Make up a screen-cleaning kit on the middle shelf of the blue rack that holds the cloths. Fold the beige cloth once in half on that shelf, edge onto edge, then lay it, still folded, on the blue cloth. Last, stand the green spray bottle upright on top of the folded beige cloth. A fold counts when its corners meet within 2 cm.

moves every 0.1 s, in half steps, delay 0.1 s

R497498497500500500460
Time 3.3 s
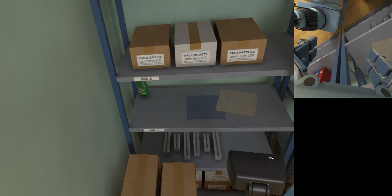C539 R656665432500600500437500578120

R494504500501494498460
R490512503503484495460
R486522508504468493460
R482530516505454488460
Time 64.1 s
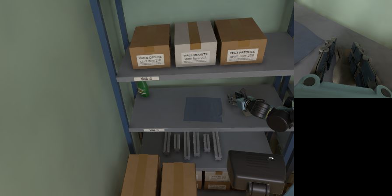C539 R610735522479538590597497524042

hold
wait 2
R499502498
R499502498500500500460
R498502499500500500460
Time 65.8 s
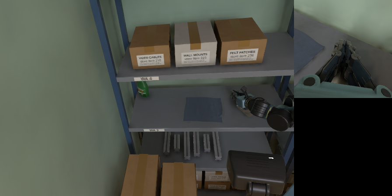C539 R609728521480532592598499521003

R501436462521502506500
R504436457522500504500
R504436457522500504500
R501434456520500504500
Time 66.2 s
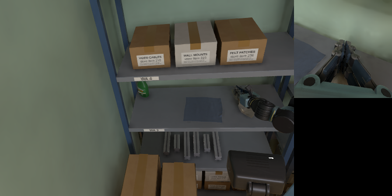C539 R610715514480519596598500520003

R496434457520500504500
R490434459520498504500
R483434463522498504500
R477434465522496504500
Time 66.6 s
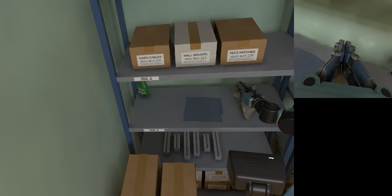C539 R610702506479506598598500521003

R468438468520496504500
R463448473518494503500
R455460482513494502500
R452474491509492502500
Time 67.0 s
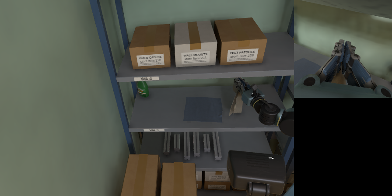C539 R604691500477494597597500523003

R449484496505492503500
R451494502502492501500
R451498504502492499500
R453500503
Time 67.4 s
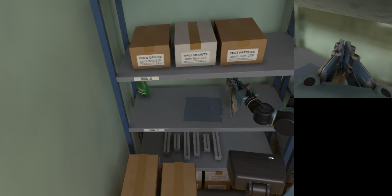C539 R594688500472491596596500528003

R457498502500494500500
R471498500
hold
hold
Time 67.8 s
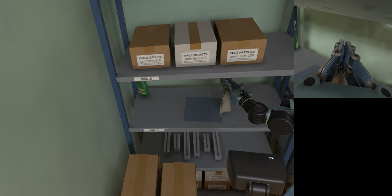C539 R587688501469490595595500531003

hold
hold
hold
hold
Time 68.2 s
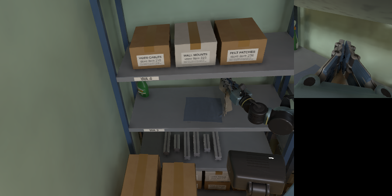C539 R587688501469490595595500531003

hold
hold
hold
hold
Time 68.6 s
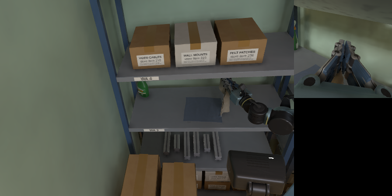C539 R587688501469490595595500531003

hold
hold
hold
R485508505498496499500
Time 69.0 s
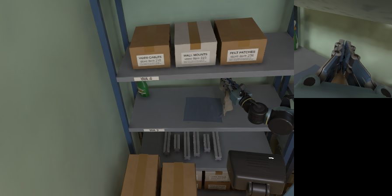C539 R587688501469490595595500531003

R470520511493494498500
R457528517490492495500
R451530519490492495500
R452532521488490495500
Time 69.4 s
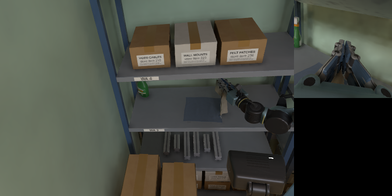C539 R582692503465495594594500535003

R452532521488490495500
R453532518488490493500
R451534519488490493500
R454536520488490493500
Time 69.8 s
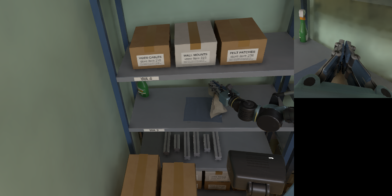C539 R572699508459504591591500541003

R456538519488488495500
R458538519490488495500
R458538519489488493500
R456538519489488493500
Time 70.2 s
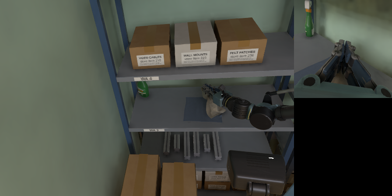C539 R564707512453512587588500548003

R458538519488490493500
R460538518490490495500
R463538517490490495500
R465536517492492494500
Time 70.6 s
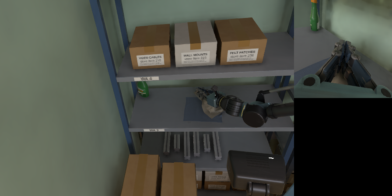C539 R556715516448520583584500553003

R465534515492492494500
R464536513492492494500
R467536514492492494500
R470534513492494494500
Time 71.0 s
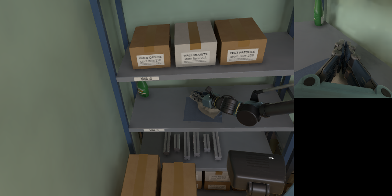C539 R549722520444527579581500558003

R472530512492496494500
R476528511492498494500
R476528511492498494500
R478526511492498494500
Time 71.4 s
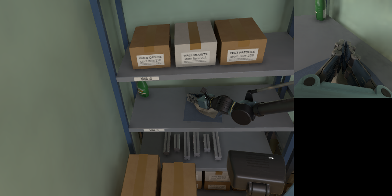C539 R544728523444533576580500560003

R479524508494498495500
R487516504497498497500
hold
R498500499
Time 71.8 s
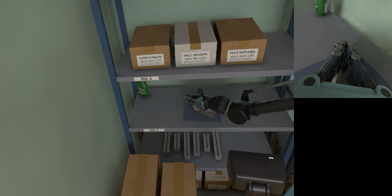C539 R541733524444537574579500561003

hold
hold
R497498497500500500527
hold
hold
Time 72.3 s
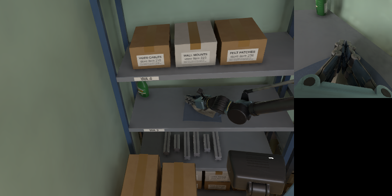C539 R541733524444537574579500561007

hold
hold
hold
R501490496501502502500
R503472491506504505500
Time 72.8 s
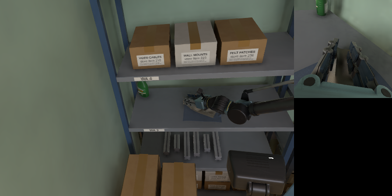C539 R541732524443537574579500561030

R518454476507506504500
R538444460509510503500
R560448443509516502500
R574460434507518496500
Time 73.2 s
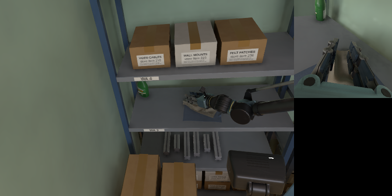C539 R545725521446533577582499557030

R586474431504520493494
R592482431502520491500
R593488433499520490500
R596494436498520486500
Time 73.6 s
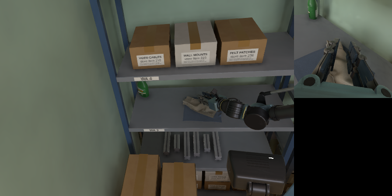C539 R562718507457532585588495547024

R597500440496518487500
R595504441496518487500
R585506448495516489500
R563504460495514491500
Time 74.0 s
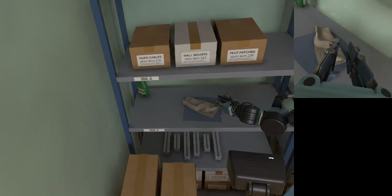C539 R582717495471536588593488536024

R541502475498510492500
hold
R503500497499502498500
R498500499
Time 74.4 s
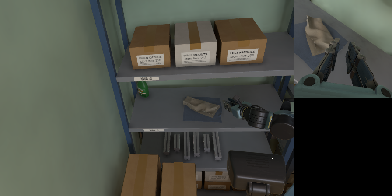C539 R591718490478539590594484530024

hold
R496502499500500500497
R487504504499496502500
R474508512497490503500
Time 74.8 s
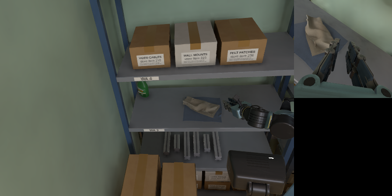C539 R591718490479539589594484529021

R458514521495480506500
R444518529494474508500
R435522534493470512500
R431522535493470512500
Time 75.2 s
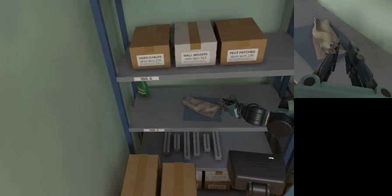C539 R584721494467541585591489540021

R437522533493470512500
R442520530495472510500
R457526523496480507500
R469532515499488504500
